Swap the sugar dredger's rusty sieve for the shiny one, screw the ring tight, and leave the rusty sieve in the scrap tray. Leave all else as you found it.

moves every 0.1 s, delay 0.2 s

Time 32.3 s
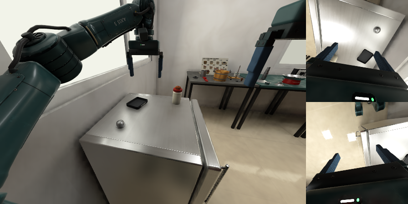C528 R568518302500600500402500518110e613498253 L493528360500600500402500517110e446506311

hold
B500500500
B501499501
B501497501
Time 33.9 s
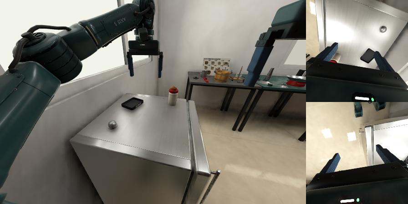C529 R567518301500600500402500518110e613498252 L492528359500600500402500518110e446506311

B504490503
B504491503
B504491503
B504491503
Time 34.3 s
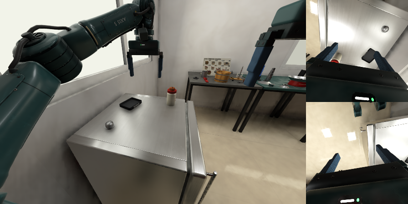C528 R566516301500600500401500517110e612497253 L490526359500600500401500517110e445505310

B503491503
B503491502
B503492502
B503493502
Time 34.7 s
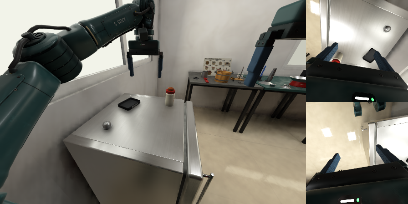C528 R565521300500600500402500519110e611501252 L491531360500600500402500519110e444509311

B503493502
B503494502
B502495502
B502495502
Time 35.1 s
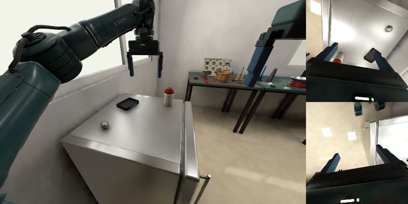C529 R568520300500600500402500519110e613500251 L494530359500600500402500519110e447508311

B502496501
B501497501
hold
hold
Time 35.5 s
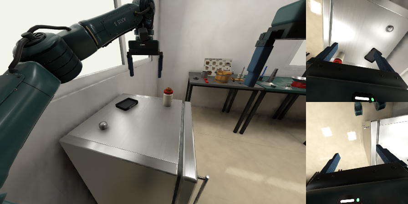C528 R566518298500600500402500519110e611498249 L492528357500600500402500519110e445506309

hold
B501499500
hold
B501499500
B500499501
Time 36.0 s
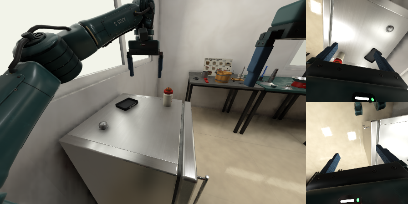C528 R566518298500600500402500519110e611498249 L491527357500600500402500519110e445506309

B500498501
B501498500
B501497500
B501497501
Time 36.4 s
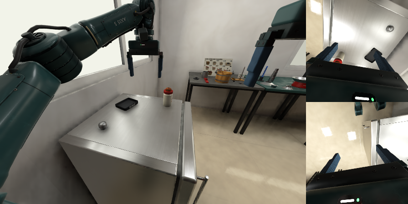C529 R566520298500600500402500518110e612500250 L491530357500600500402500518110e445508309

B501497501
B501497501
B502497501
B502497501
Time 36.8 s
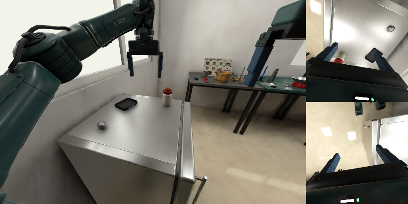C529 R566520299500600500402500518110e612500250 L491530357500600500402500518110e445508309

B502496501
B501496502
B501496502
B502496501
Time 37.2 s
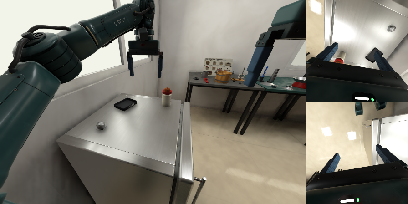C528 R567519300500600500402500518110e613499252 L492529359500600500402500518110e446507310

B502495501
B503495501
B498508498
B497515495
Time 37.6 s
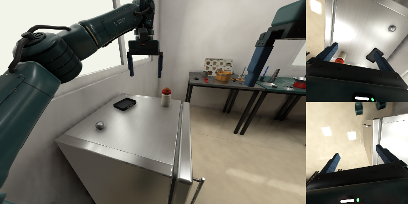C528 R569521298500600500402500519110e614501249 L495531357500600500402500519110e448509309

hold
hold
hold
hold
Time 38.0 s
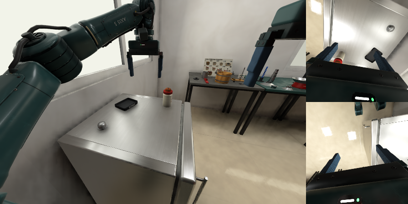C529 R566520299500600500402500518110e612500250 L491530358500600500402500518110e446508309

hold
hold
hold
hold
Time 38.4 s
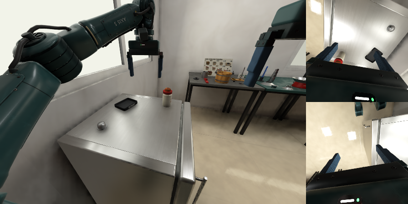C529 R566520298500600500402500518110e611500250 L491530357500600500402500518110e445508309

hold
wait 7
B499502499
B498505498
B498505498
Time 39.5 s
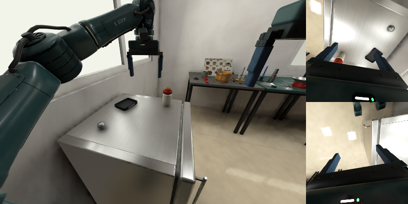C529 R566520298500600500402500518110e611500250 L491530357500600500402500518110e445508309

B499503499
R500500500500502502500 B501498501
R500500500500505504500e501497493
R499501501499508507500
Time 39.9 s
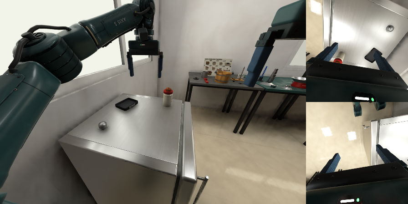C528 R565518298500600500402500519110e611498249 L491527357500600500402500519110e445506309

R496501502499511510500e505502492
R495502503499512511500
R496503504499513512500
R495504505499513512500
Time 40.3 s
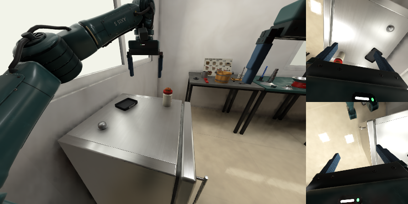C529 R564521299488599500406488532110e613501247 L491530357500600500402500518110e445508309

R494504506500513512500
R494505507500513512500
R494505508499513511500
R494505510499513511500
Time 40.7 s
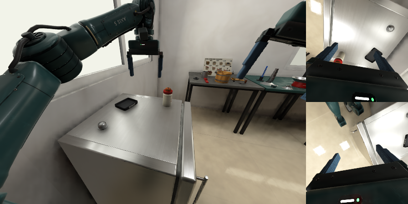C529 R562522301470595504418472550110e617505245 L491530357500600500402500518110e445508309

R493506510499513512500
R493507510499512512500
R493506512500513512500
R492507514500513512500
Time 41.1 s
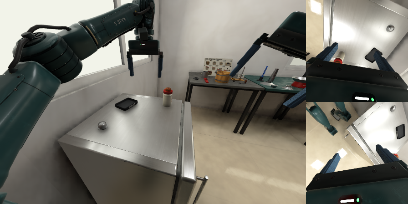C529 R559525306455589509436460566110e621510244 L491530357500600500402500518110e445508309

R492508514499513512500
R492509515499513512500
R492509516499513512500
R492510517500513511500
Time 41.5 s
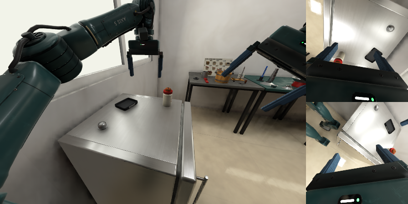C529 R556528312442579519459452577110e624514242 L491530357500600500402500518110e445508309

R493510517500513511500
R492510517499513512500
R492511519499513512500
R492512520500513512500
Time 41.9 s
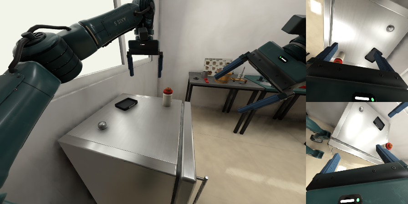C529 R552533319434568531484447583110e626519242 L491530357500600500402500518110e445508309

R492512521500513512500e502504500
R492511521499513512500
R492511521499513511500
R492513522499513511500
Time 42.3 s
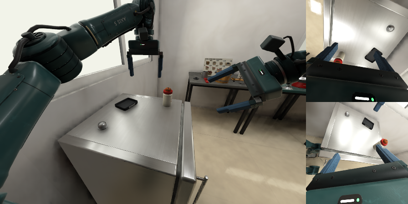C529 R548538328430556544511448585110e627521243 L491530357500600500402500518110e445508309

R492513523500513512500
R491513522500513512500
R491513522499513511500
R491513523499513511500
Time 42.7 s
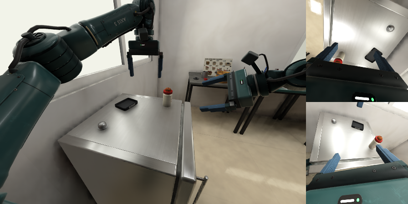C529 R545544338431544557537453580110e626522246 L491530357500600500402500518110e445508309

R491513524500513512500
R491514525500513512500
R492514525499513512500e468468523
R493514526499513512500e469477525
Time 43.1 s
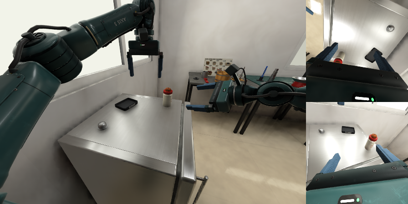C529 R540550349437533570560463571110e618512254 L491530357500600500402500518110e445508309

R494514526500514511500e472490528
R494515526500514511500e478502528
R493515526499513511500e483511528
R492515526499513511500e486519528
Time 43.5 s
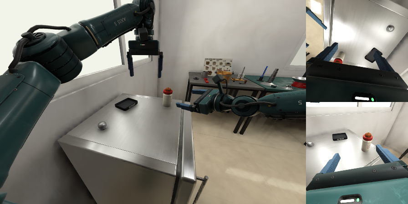C529 R537556360447523582578477558110e606508266 L491530357500600500402500518110e445508309

R493515526499513512500e489525527
R493517526499512511500e490530526
R492518527500510509500e489534525
R491518527500507506500e488533522
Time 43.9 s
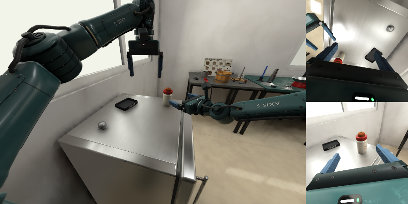C529 R533563372460517590591493541110e600518278 L491530357500600500402500518110e445508309

R491517527
R492515524500501501500
R493511519
R495506511
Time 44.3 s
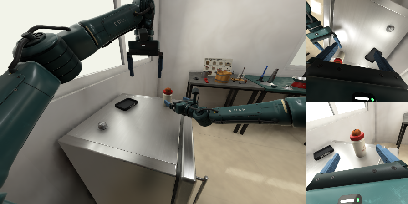C529 R530572384468514593594500533110e594530287 L491530357500600500402500518110e445508309

R498502504
R500500501
hold
hold
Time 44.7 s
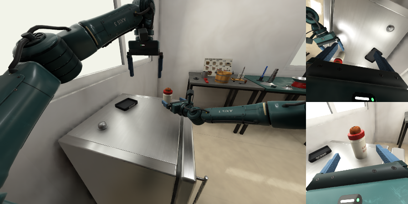C529 R528574388468514594595500533110e592533288 L491530357500600500402500518110e445508309

R499502504500500500474
R497503510
R495505515
R494505518
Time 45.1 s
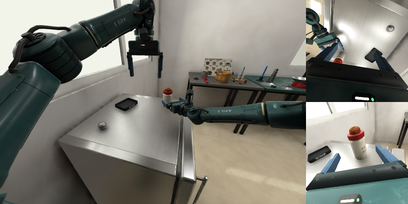C529 R527575391468514594595500533098e590534289 L491530357500600500402500518110e445508309

R493505520
R493506520
R494505520
R495504520
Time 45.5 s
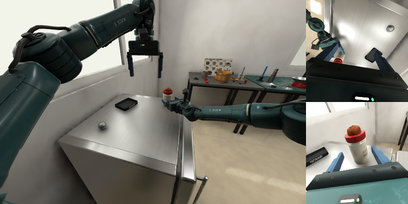C529 R524577399468514593594500533084e584539293 L491530357500600500402500518110e445508309

R496504518
R496504514
R497503510
R498502507
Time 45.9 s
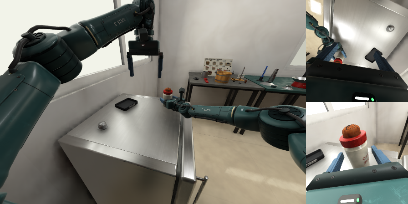C529 R522579407468514594594500533084e577545296 L491530357500600500402500518110e445508309

R499500504
hold
hold
R500501500500500500460
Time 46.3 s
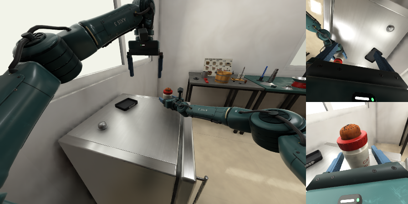C529 R522579409468514594594500533084e574547296 L491530357500600500402500518110e445508309

R500500500500500500460
R500500500500500500460
R500500500500500500460
R500500500500500500460
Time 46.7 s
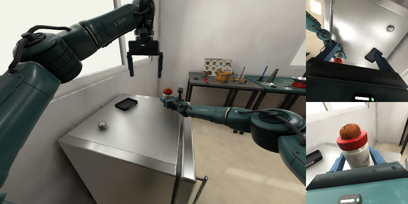C529 R522579409468514594594500533061e574547296 L491530357500600500402500518110e445508309

R500500500500500500490
R500500500500500500490
R500500500500500500490
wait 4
R499493497
R497486493
R496486487
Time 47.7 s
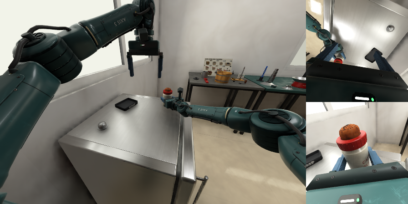C529 R522579409468514593594500533059e575546296 L491530357500600500402500518110e445508309

R494493482500499500500
R493497479500498500500
R491498476500498500500e510486495
R490499474500498500500e509486495
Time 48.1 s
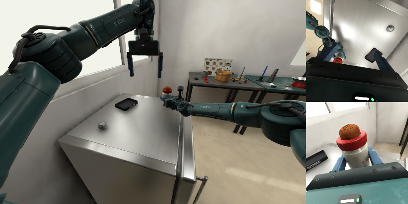C529 R519575402467514593594500534059e579539294 L491530357500600500402500518110e445508309

R490500472500497500500e510489495
R490500470
R490499468500498500500
R489499468500498500500
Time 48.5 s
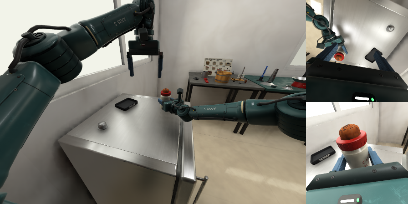C529 R515575390463514592593500537059e583533292 L491530357500600500402500518110e445508309

R489499468501498500500
R489500468501498500500
R489500468500497500500e504492496
R490500469
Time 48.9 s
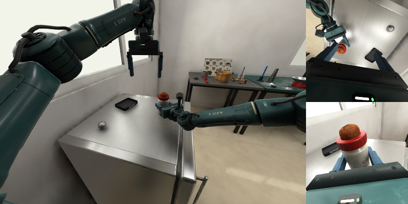C529 R511575376461514591592500539059e587530290 L491530357500600500402500518110e445508309

R490500470500498500500
R490499472500498500500
R491499474500498500500
R493502478
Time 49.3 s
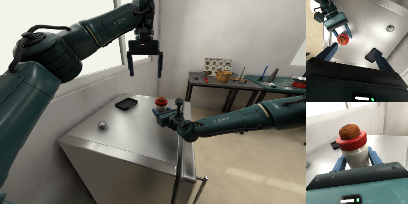C529 R507575362458514590591500542059e588527288 L491530357500600500402500518110e445508309

R495505483500499500500
R496508487
R498507491
R499504496
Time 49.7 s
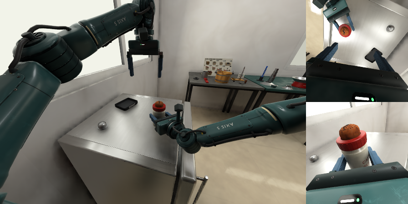C529 R504576353457515589590500544059e589528289 L491530357500600500402500518110e445508309

R499501499
hold
hold
hold
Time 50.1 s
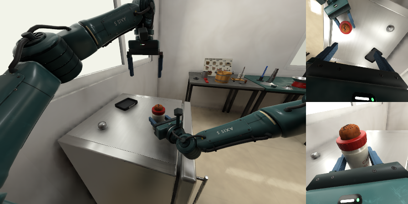C529 R503578351457515589590500544059e588529289 L491530357500600500402500518110e445508309

R500500500
R500501500
R500502500
hold
R499501499
R499501499
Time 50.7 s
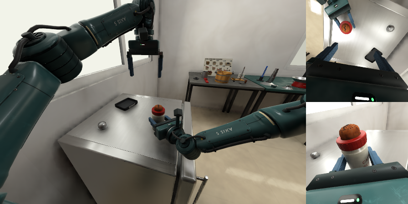C529 R503579351456515589590500544059e588529289 L491530357500600500402500518110e445508309

R500502500e498499501
hold
R500500500
hold
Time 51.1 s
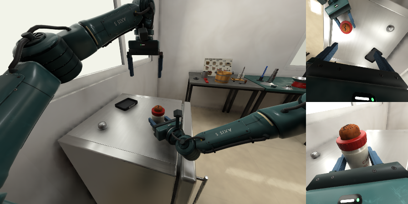C529 R503579351456514589590500544059e588529290 L491530357500600500402500518110e445508309

hold
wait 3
L505504496500500500468
L510509492e497497498
L515514489e497494496
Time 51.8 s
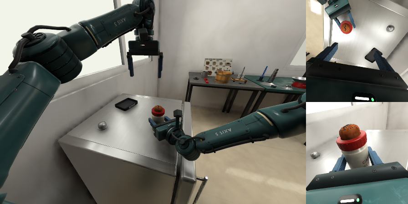C529 R503579351456514589590500544059e588529289 L492531357500600500402500518110e445509309

L517517487e497496497
L517519487
L516520488
L513521489
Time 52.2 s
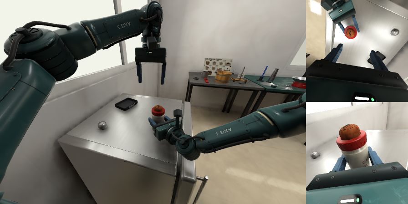C529 R503579351456514589590500544059e588529289 L499538351500600500402500518078e443507308

L511521491
L508522493
L506523495500501500500
L503523498
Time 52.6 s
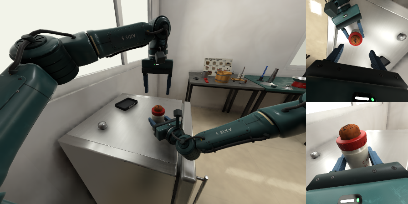C529 R503579351456514589590500544059e588529289 L504548347500600500402500518078e442510310

L502523499
L500523500
L499524500
L499522500
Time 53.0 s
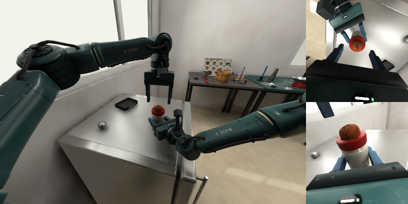C529 R503579351456514589590500544059e588529289 L505558347500600500402500519078e440514312

L500519500
L500515500e498503501
L500510500
L500504500
